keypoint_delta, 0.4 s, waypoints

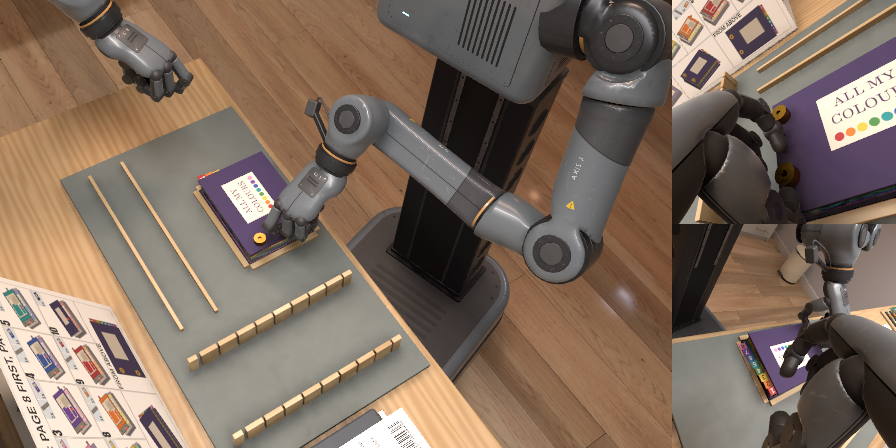R -231 916 862, 0 100 0, 93 0 -36, 18, tips 17 22 108, 26 70 109, 6 44 75, -13 40 66. L 2 1045 697, -2 100 -1, 68 2 73, 18, tips 17 -22 108, 26 -71 109, 6 -43 74, -13 -40 66. Camera 1091, 5 83 56, 100 -6 0

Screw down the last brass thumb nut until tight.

R500500500504500498496500501t500500500i500500500m500500500r500500500 L501501502495500508509499487t500501500i500501500m500500499r500499499
